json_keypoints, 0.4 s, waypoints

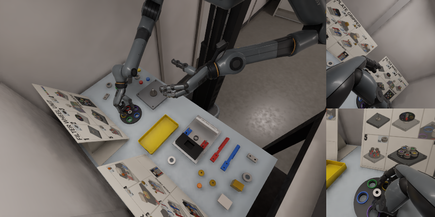R 623 -11 910, -12 54 -84, 99 6 -11, 21, tips 17 20 123, 26 72 125, 6 44 75, -13 40 67. L 471 180 1230, 44 -89 -9, -84 -45 29, 96, tips 17 13 122, 29 -106 123, 6 -107 125, -18 -107 121. Camera 718 485 1643, -29 -44 -85, -77 64 -6
{"right": {"points": [637.2, -75.3, 1010.4, 602.1, -12.1, 912.4, 643.2, -9.8, 907.9], "thumb": [17.2, 20.3, 123.2], "index": [25.8, 72.3, 124.9], "middle": [5.6, 44.1, 74.9], "ring": [-13.1, 39.8, 66.8]}, "left": {"points": [417.5, 287.4, 1241.4, 421.7, 154.3, 1247.2, 519.6, 206.4, 1213.4], "thumb": [16.8, 12.6, 122.0], "index": [29.1, -105.9, 123.5], "middle": [5.6, -106.9, 124.6], "ring": [-18.0, -107.0, 121.0]}}

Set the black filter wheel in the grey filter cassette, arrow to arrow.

{"right": {"points": [637.1, -73.7, 1000.6, 602.1, -10.6, 902.5, 643.2, -8.3, 898.1], "thumb": [17.2, 20.4, 123.2], "index": [26.5, 72.4, 124.9], "middle": [5.6, 44.0, 74.3], "ring": [-13.2, 39.7, 66.8]}, "left": {"points": [417.5, 287.2, 1241.6, 421.6, 154.1, 1247.4, 519.6, 206.2, 1213.6]}}
